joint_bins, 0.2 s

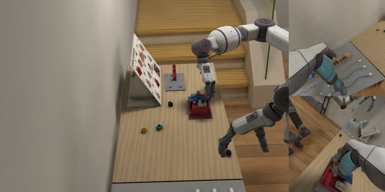R joints 126 70 -87 106 123 -73 -64, 645 -305 98, 3 1 -100, -9 100 0, 16, tips 22 38 154, 34 73 155, 9 75 154. L joints 97 64 -11 117 74 -114 31, 613 432 350, 0 0 -100, -100 0 0, 119, tips 21 14 152, 30 -130 154, 6 -130 154. Torso joints 285. Base. Camera 872 1468 1257, 5 -84 -54, -100 -2 -7

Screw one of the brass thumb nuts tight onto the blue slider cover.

128 128 129 128 128 127 129 2 128 130 127 128 128 128 128 127 127 128 128 128 128 128 128 128 255 128 128 128 128 128 128 128 128 128 128 128 128 128
